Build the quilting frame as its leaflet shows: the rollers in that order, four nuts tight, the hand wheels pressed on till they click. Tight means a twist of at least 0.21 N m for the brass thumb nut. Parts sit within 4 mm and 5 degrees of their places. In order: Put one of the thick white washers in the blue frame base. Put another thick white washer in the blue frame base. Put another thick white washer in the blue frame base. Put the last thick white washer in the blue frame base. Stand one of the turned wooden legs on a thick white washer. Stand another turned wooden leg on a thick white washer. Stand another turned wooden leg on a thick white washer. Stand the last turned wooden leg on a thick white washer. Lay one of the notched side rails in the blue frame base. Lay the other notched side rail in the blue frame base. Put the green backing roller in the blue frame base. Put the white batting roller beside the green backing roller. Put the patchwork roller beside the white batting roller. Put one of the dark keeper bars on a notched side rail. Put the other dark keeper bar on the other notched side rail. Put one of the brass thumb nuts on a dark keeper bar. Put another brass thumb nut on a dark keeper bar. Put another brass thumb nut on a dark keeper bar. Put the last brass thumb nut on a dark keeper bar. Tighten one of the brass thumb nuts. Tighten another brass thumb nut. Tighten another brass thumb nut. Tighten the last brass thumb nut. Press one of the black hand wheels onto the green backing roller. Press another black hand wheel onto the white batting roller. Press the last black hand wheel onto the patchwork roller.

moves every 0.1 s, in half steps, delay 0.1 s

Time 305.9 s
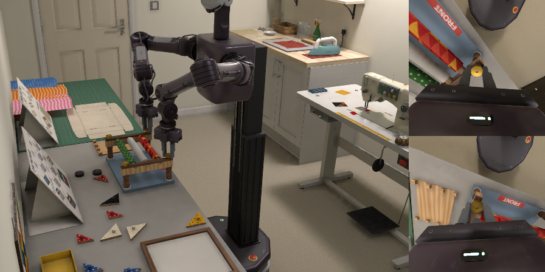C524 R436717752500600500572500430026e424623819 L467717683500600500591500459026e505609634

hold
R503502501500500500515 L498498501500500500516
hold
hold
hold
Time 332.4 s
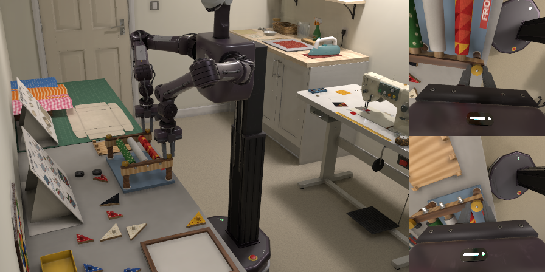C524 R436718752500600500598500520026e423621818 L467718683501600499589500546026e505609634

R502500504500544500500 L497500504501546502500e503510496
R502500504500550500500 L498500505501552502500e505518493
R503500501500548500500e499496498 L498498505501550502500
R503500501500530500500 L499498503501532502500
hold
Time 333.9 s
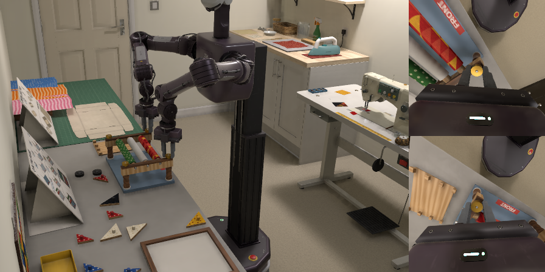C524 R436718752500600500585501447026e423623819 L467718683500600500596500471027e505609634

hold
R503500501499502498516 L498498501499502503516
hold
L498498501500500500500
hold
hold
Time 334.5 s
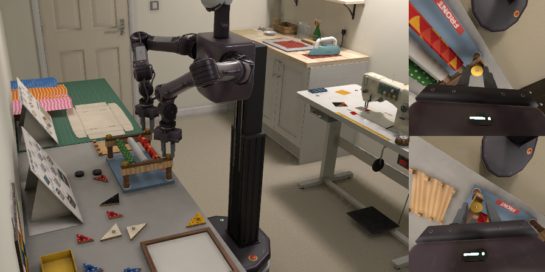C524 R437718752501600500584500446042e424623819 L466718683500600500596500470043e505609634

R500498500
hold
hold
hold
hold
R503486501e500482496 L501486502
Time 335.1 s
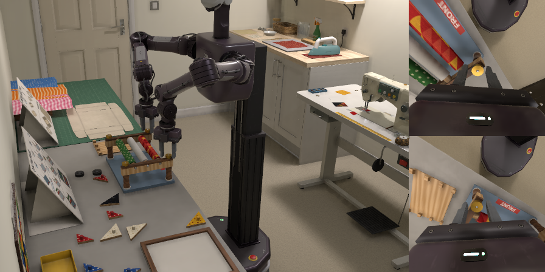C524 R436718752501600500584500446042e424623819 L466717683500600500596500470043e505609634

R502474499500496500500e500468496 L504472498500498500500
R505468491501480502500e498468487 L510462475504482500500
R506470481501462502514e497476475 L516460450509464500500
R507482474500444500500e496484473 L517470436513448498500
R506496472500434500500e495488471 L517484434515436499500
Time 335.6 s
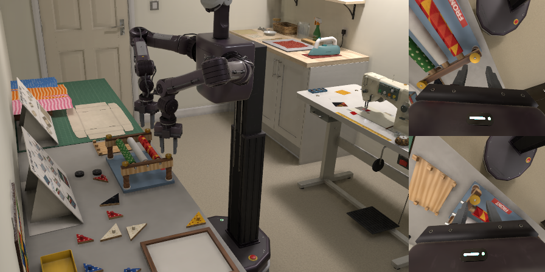C524 R437711748500600500596500472042e423616815 L468709674500600506600501496043e520607628

R505500473500434500500e494492465 L514488437517432503500e600540473
R505500473500440500500e496492469 L511484441518430505500e603544478
R508500476500462500500 L514484442516430505500
R507500479500486500500 L512484443515430508500
R505500488 L509484442512430512500
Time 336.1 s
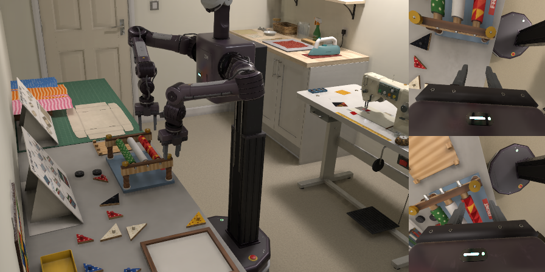C524 R438711740500600501599500515056e422614806 L472705656486597519580500560043e550618623

R502500499498500501500 L509486440511430513500
L509484437509430513500
R500500504500500500500 L509482433507432514500
L514482429505438515500
L516484428504446513500
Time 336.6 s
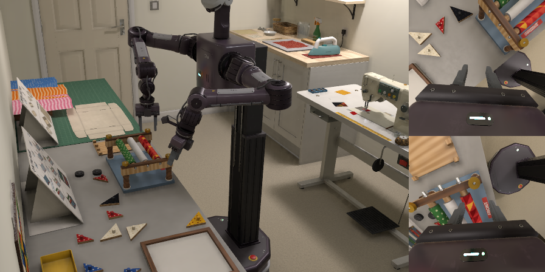C524 R439712740500600500599500515056e422614806 L474701637462592510527500596043e574628630

L512486443502466508500
L509490464499488503500
L504494485
hold
hold
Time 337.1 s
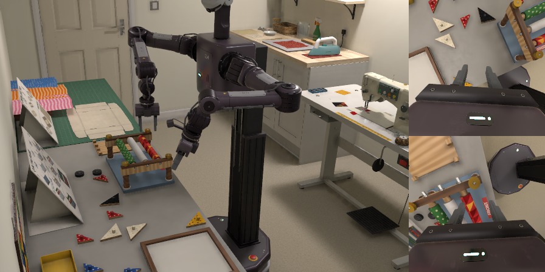C524 R438712740500600500599500515056e422614806 L476699628458591505511500599043e579630633

hold
hold
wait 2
R499500503 L500498504
hold
hold
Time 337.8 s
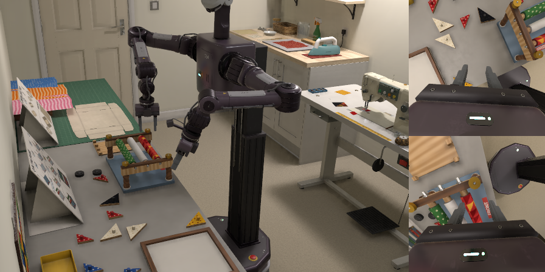C524 R438712740500600500599500515056e422614806 L476699628458591505511500599043e579630632

hold
R502498504 B502500500
B507502500
B515504500
B524505499
B531506499
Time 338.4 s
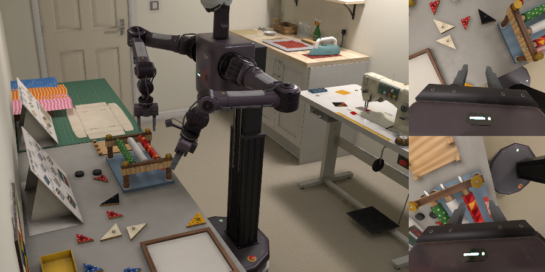C524 R435711738500600500599500515056e417614802 L473698626458590505511500599043e573630628

B537508499
B542509499
B546509499
B548510499
B549511498
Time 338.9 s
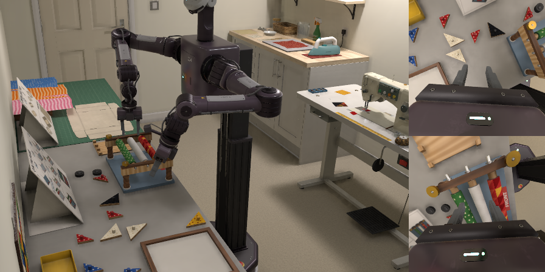C524 R415712724500600500599500515056e397614788 L453699612458591505512500599043e553630614

B549511498
B548510499
B545509499
B541508499
B536508499
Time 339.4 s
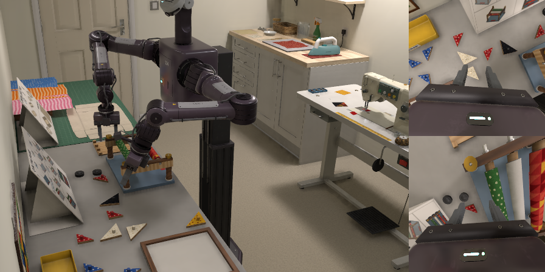C524 R393712709500600500599500514056e376614774 L430699596458591505512500599043e531630599

B530507499
B522505499
B515503500
B507501500
hold
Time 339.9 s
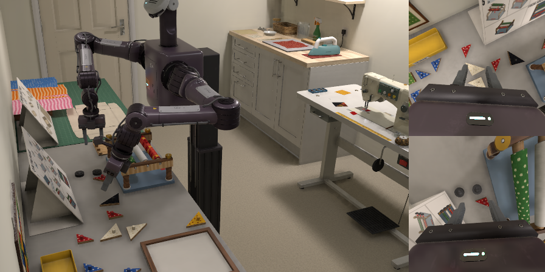C524 R382712701500600500599500514056e367614768 L419699589458591505513500599043e522631592

hold
hold
hold
hold
hold
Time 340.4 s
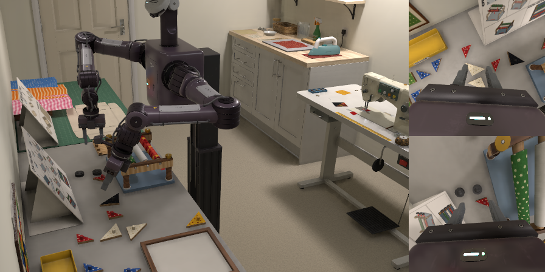C524 R382712702500600500599500514056e367614768 L419699589458591505513500599043e522630592

hold
hold
R502510504
R501526502
R499546503
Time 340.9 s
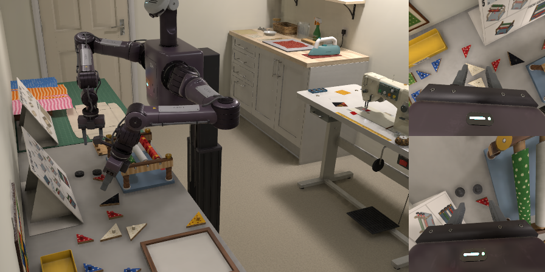C524 R382713702500600500599500514056e367616767 L419699589458591505513500599043e522630592

R498564505
R499572507500502500500
R501568506
R503550505e499526489
R504530503e498510492
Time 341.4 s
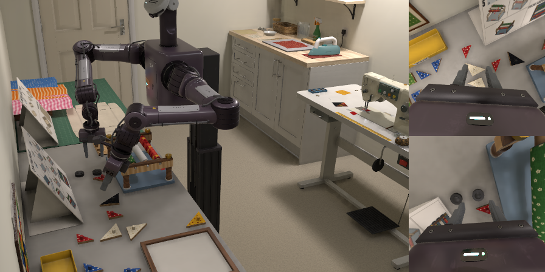C524 R382731703501600501599499513056e366626764 L419699589458591505513500599043e522630592

R501512502
hold
hold
R504508503
R505520502
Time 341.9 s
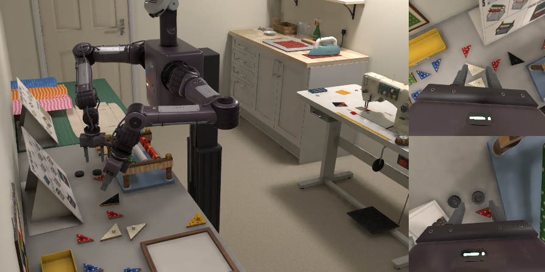C524 R382734702500600500599500513056e366627763 L419699589458591505513500599043e522630592

R504534500498500501500
R504544498
R506548499
R504542500
R501528502
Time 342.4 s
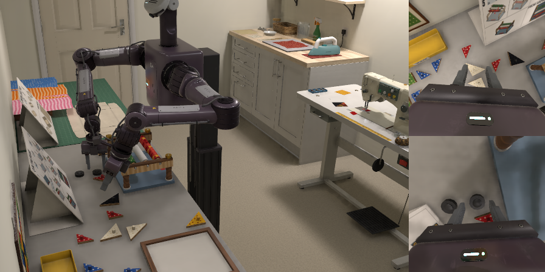C524 R383745702500600500599500513056e367634761 L419699589458591505513500599043e522630592

R501514502
R501506502
hold
hold
R501498502500500500460
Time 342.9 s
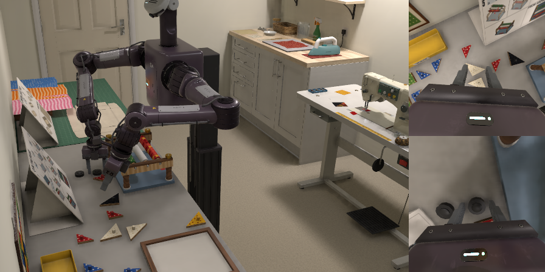C524 R383749702500600500599500513056e367636760 L419699589458591505513500599043e522630592

R501498502500500500460
R501500502500500500460
R501500502
R501500502500500500460
R501498502498500501490
R501498502498500501490
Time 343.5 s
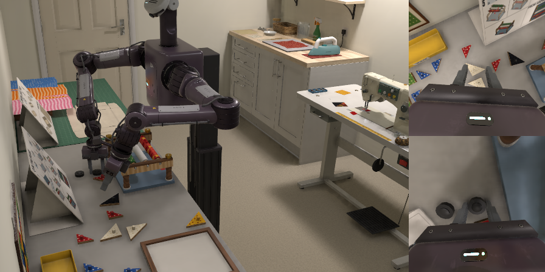C524 R383749702500600500599500513041e367636760 L419699589458591505513500599043e522630592

R501500502500500500490
hold
hold
hold
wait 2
R501484502
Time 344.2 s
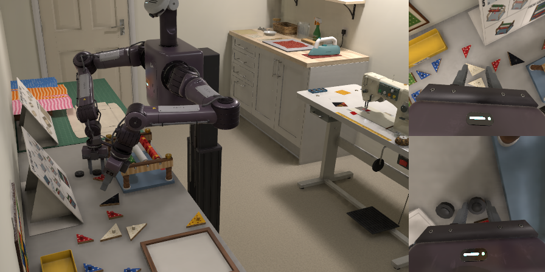C524 R383749701500600500599500513041e367636760 L419699589458591505513500599043e522630592

R499464503e495472504
R499438503500494504500
R497420504498486510500
R495420512493468526500
R498430523488450539500
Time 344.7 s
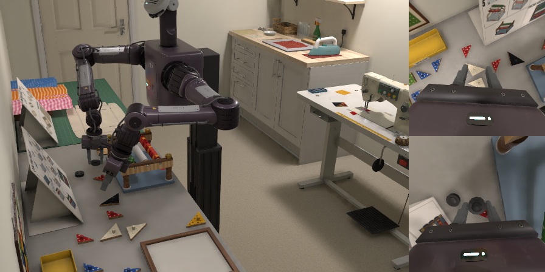C524 R382732702490599496596511526041e366625764 L419699589458591505513500599043e522631592

R502444532482444545500
R507456537476444543500e516494606
R506470530478456533500e528512620
R504480522482470522500e533508608
R505486515486474516500
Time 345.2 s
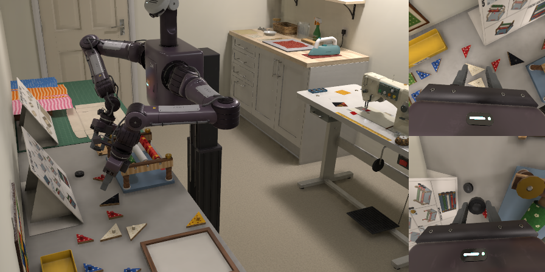C524 R383721710464588468567548557041e372622790 L419699589458591505513500599043e522630592

R506484513485474514500
R507484514483472515500
R507484514481472516500e589528610
R505484515480474514500e600536600
R505484515479474512500e600526582
